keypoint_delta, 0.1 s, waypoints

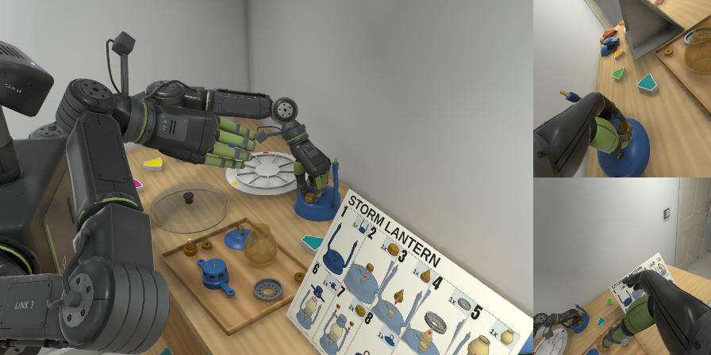R -90 418 806, 29 60 75, 94 -2 -35, 96, tips 15 -12 123, 21 106 124, 4 106 125, -13 107 122, -28 104 102. L 93 803 1209, 0 100 0, -71 0 71, 10, tips 17 -30 123, 15 -66 125, 7 -44 73, -9 -40 65, -21 -40 59. Base. Camera 870, -1 53 85, 100 2 0

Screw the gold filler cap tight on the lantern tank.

R500500500500500501500500501 L500499500508501494493501508t499493499i501509498m500501499r500500500l500500499 B501500500
